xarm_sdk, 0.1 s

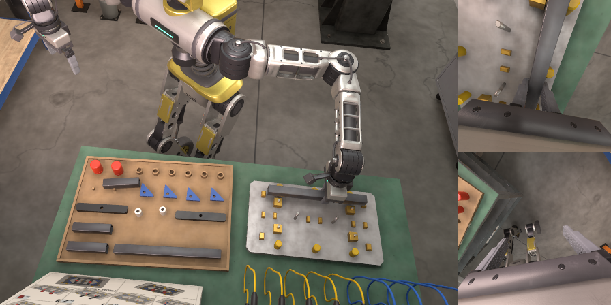R 343 -212 226, 0 0 -100, 0 -100 0, 110. L 77 631 61, 0 0 -100, -81 -59 0, 25. Base. Camera 639 666 1032, -42 -31 -85, -66 75 6
right.set_servo_cartesian([343.0, -212.2, 226.1, -180.0, 0.0, 0.0])
right.set_gripper_position(850)
left.set_servo_cartesian([77.0, 631.2, 60.7, 179.8, -0.2, -53.9])
left.set_gripper_position(191)
base.move(0.0, 0.0, 0.0)

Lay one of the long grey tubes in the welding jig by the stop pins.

right.set_servo_cartesian([342.9, -212.6, 226.0, -180.0, 0.0, 0.0])
left.set_servo_cartesian([76.1, 630.7, 59.7, 179.9, 0.3, -53.9])
left.set_gripper_position(0)
